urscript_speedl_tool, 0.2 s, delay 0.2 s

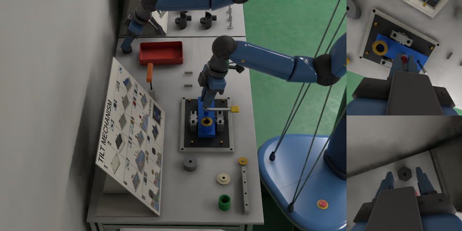R -231 1230 1533, -49 87 9, 18 0 98, 56. L 62 1183 1146, -24 97 -5, -22 -1 97, 17. Base. Camera 1286, -3 74 68, 100 4 0

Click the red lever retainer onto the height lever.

speedl(in_tool([0.000, 0.000, 0.000, 0.00, 0.00, 0.00]), a=5) # right
rq_move(102) # right
speedl(in_tool([-0.005, 0.001, 0.026, 0.00, 0.00, 0.00]), a=5) # left
rq_move(231) # left
set_base([0.000, 0.000, 0.00])
